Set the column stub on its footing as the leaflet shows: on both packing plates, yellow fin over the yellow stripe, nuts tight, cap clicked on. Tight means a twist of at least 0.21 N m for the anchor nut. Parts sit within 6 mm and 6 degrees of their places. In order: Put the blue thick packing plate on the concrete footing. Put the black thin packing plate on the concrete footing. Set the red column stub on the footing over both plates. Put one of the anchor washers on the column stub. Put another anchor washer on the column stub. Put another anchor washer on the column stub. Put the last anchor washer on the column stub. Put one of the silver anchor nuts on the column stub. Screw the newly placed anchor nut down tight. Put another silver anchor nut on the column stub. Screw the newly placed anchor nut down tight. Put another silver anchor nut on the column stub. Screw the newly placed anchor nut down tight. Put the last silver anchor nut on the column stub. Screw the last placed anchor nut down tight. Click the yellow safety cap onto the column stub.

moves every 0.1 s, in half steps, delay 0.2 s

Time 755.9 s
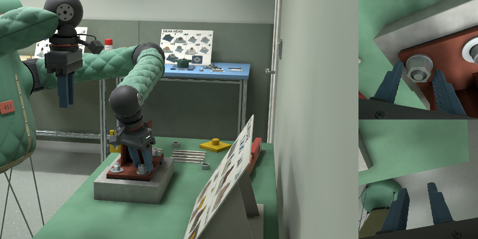C514 R434569555501600500486500401028e319561531 L476629614520595522425500566043e470562729

L498496505500460500500
L499496503500458500500
L497498504500460500500
L497498504500460500500
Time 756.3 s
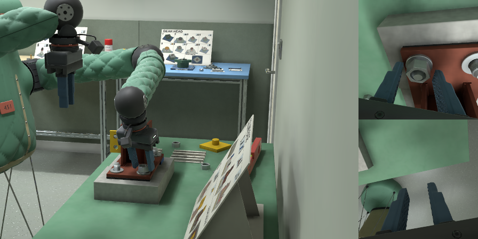C514 R434569555501600500486500401028e319560531 L476629614513595528409500542043e470564726

L497498504500460500500
L498496501500462500500e486490478
L499496503500460500500e485480479
L497494504500460500500
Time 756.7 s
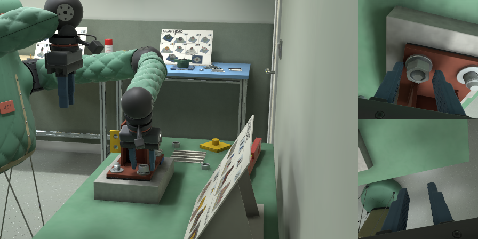C514 R434569555501600500486500401028e319560531 L476630614503595531400500509043e469564724

L497498504500460500500
L499498503500462500500
L500498504498460501500
L499496503498460501500
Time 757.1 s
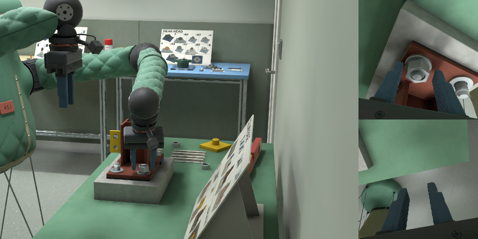C514 R434569555501600500486500401028e320561531 L476629614494595530402500479043e468562724

L497496504500460500500
L496496502500462500500
L496496502500462500500
L498496501500460500500
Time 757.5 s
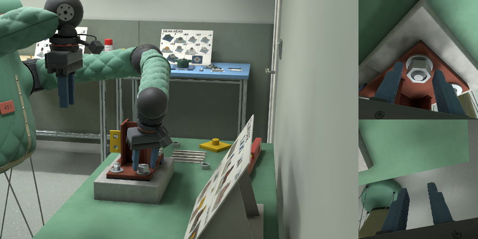C514 R434569555501600500486500401028e319561531 L476629615486595527411500455043e469563725

L498496501500460500500
L501496502500460500500
L499496503500460500500
L499496503500460500500e501508497
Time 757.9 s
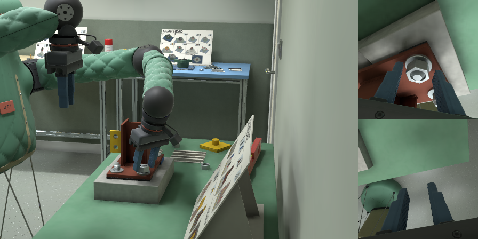C514 R434569555501600500486500401028e319561531 L476629614478595521430500428043e471564728

L497496504498460501500
L497496504499460498500
L499498503500472500500
L499496503500486500500
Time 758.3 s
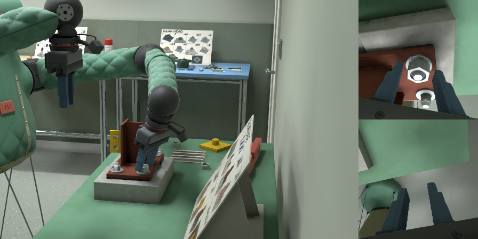C514 R434569555501600500486500401028e319560531 L476629615473595514452499412043e472564731

hold
hold
L499498503500502500496
L497498504
L496498502
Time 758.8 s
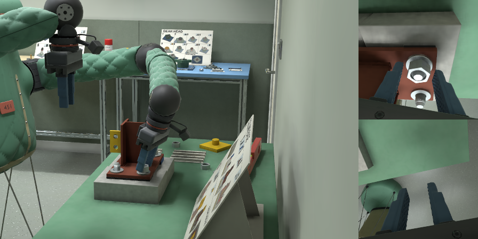C514 R434569555501600500486500401028e319561531 L476629615472595512461500408043e472563733

L496498502498500501496
hold
L499498503500500500496
hold
